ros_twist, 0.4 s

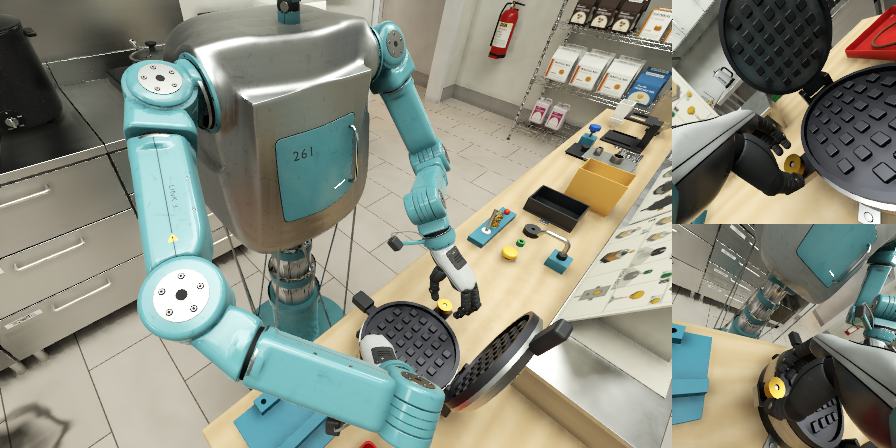R 441 -154 896, -5 6 -100, -75 65 8, 41, tips 15 19 124, 21 74 126, 4 74 125. L 448 81 898, 7 -1 -100, -100 0 -7, 41, tips 15 -19 125, 22 -75 126, 4 -75 126. Base. Camera 578 -393 1495, -53 52 -67, 68 73 4

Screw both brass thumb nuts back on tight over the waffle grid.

right_twist: {linear: {x: 0.001, y: -0.004, z: -0.017}, angular: {x: 0.00, y: 0.01, z: 1.53}}
right_gripper: {position: 0.041}
right_thumb: {thumb_x: 0.000, thumb_y: 0.000, thumb_z: 0.000}
right_index: {index_x: 0.000, index_y: 0.000, index_z: 0.000}
right_middle: {middle_x: 0.000, middle_y: 0.000, middle_z: 0.000}
left_twist: {linear: {x: 0.001, y: 0.002, z: -0.015}, angular: {x: 0.00, y: -0.01, z: 1.40}}
left_gripper: {position: 0.042}
left_thumb: {thumb_x: 0.000, thumb_y: 0.000, thumb_z: 0.000}
left_index: {index_x: 0.000, index_y: 0.000, index_z: 0.000}
left_middle: {middle_x: 0.000, middle_y: 0.000, middle_z: 0.000}
cmd_vel: {linear: {x: 0.000, y: 0.000}, angular: {z: 0.000}}
